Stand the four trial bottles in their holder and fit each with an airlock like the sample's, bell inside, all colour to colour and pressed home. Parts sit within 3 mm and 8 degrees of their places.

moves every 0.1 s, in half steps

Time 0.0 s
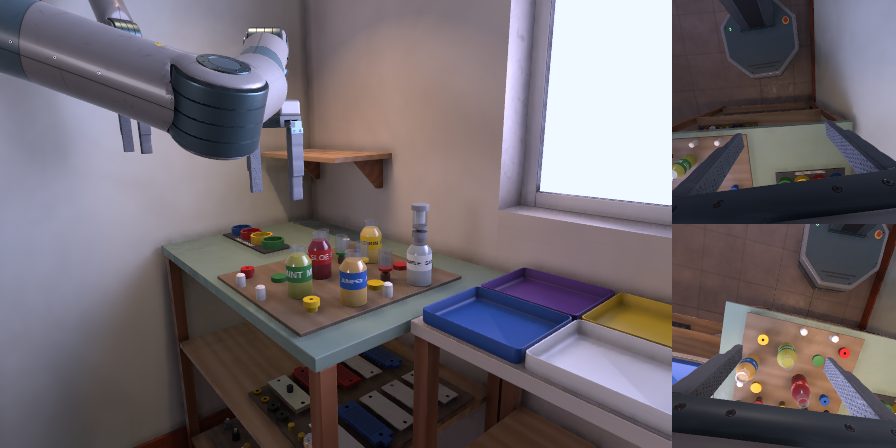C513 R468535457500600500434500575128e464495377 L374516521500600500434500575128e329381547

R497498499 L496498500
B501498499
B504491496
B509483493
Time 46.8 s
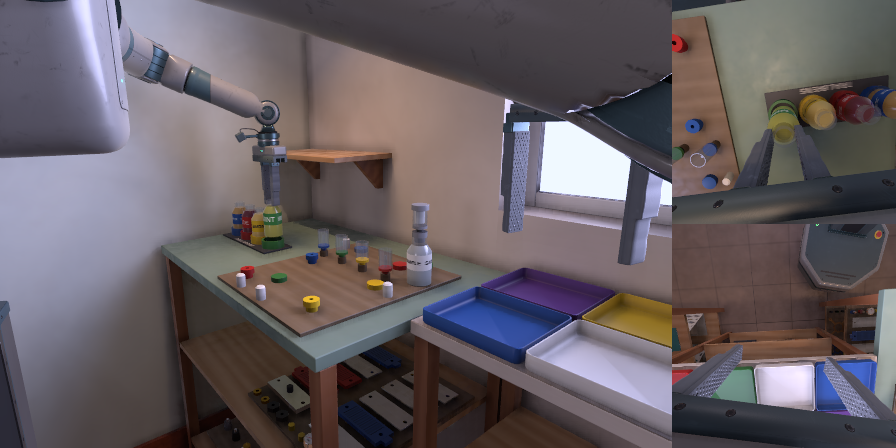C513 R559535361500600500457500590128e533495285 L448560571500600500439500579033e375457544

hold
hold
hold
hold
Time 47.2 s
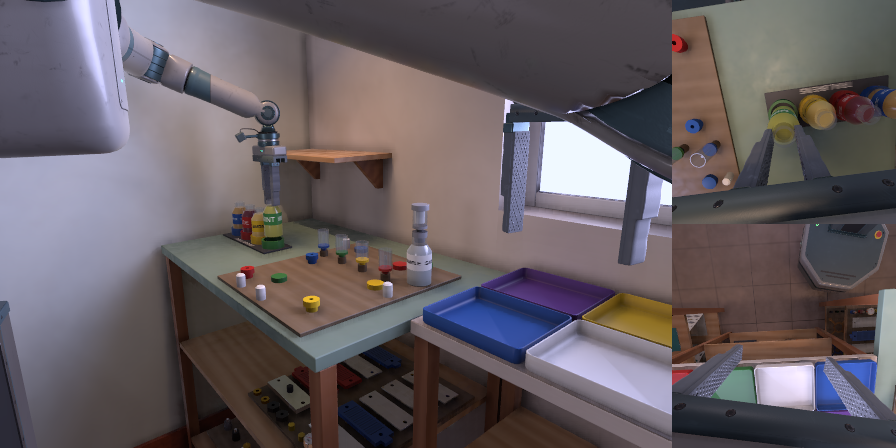C513 R559535361500600500457500590128e533495285 L448560571500600500439500579033e375457544

L500494496
hold
hold
L500494496
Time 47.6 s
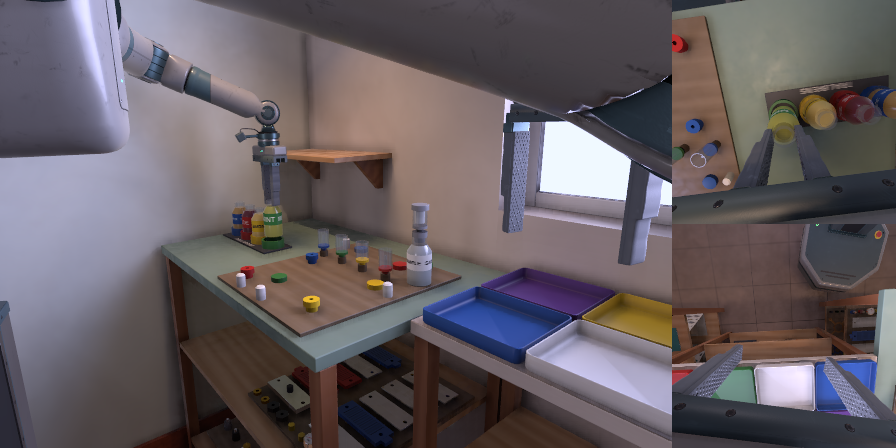C513 R559535361500600500457500590128e533495285 L448560571500600500439500579033e375457544

hold
hold
hold
L495496496
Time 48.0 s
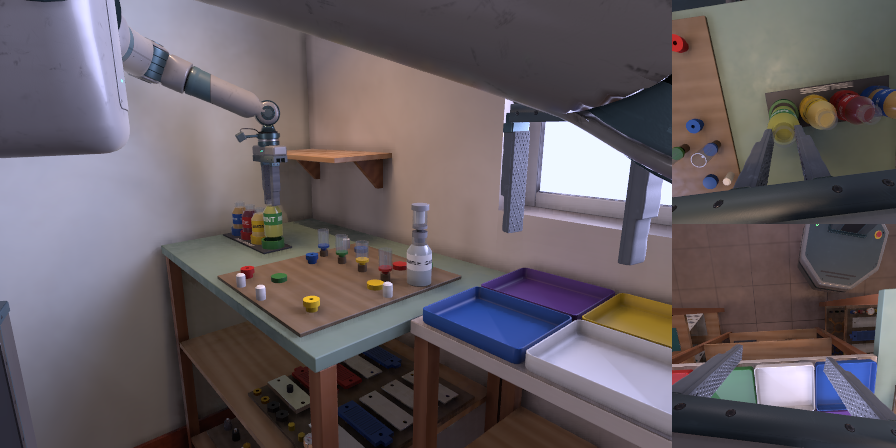C513 R559535361500600500457500590128e533495285 L448560570500600500439500579033e375457544

L493498495
L493502495
L493506495
L495508496
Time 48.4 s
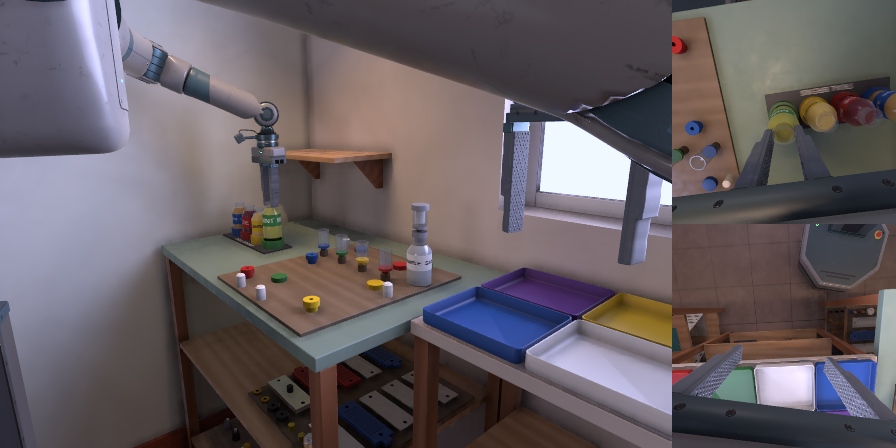C513 R559535361500600500457500590128e533495285 L447561570500600500439500579033e374458544

L496510497
hold
L498502496
hold
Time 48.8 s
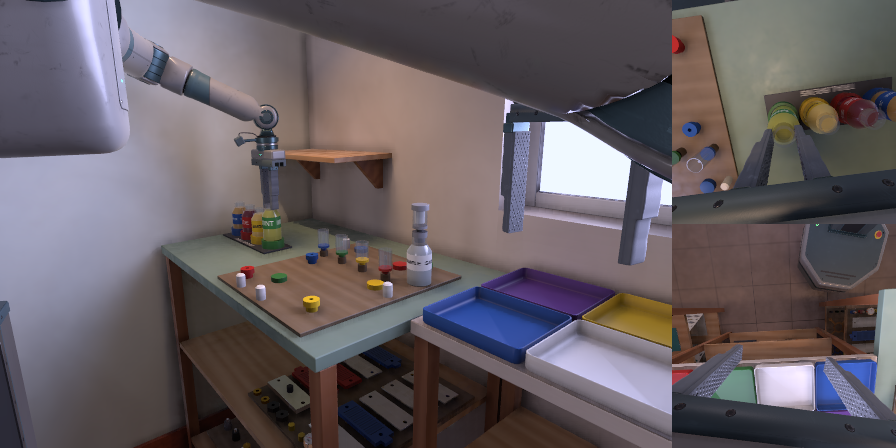C513 R559535361500600500457500590128e533495285 L447563570500600500439500579033e374458544

hold
hold
L498506496
L498518496
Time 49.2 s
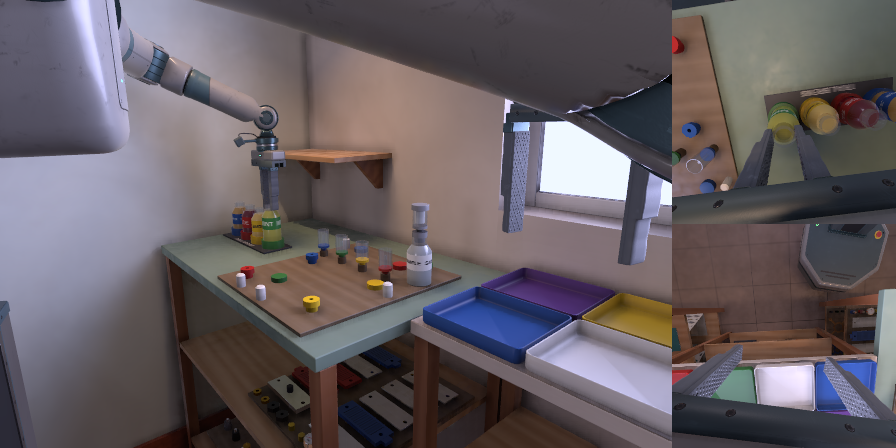C513 R559535361500600500457500590128e533495285 L447564570500600500439500579033e375458544

L498526496
L499526498
L499518498
L499510498502500499517
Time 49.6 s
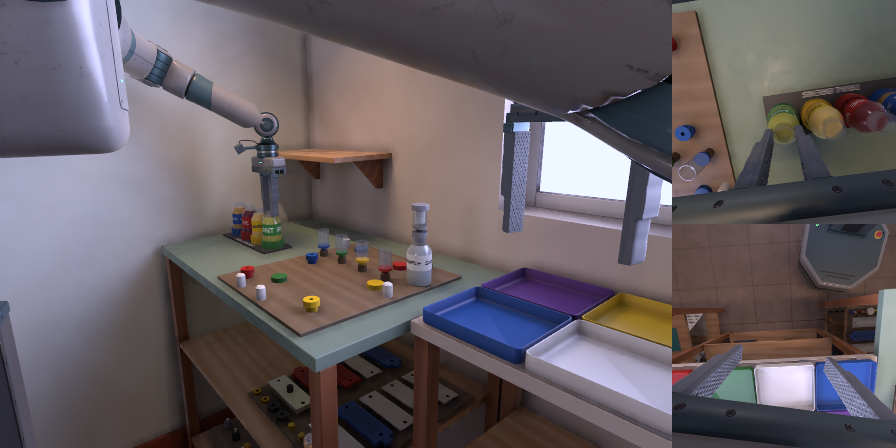C513 R559535361500600500457500590128e533495285 L447568570500600500439500579036e376459544

hold
hold
hold
hold
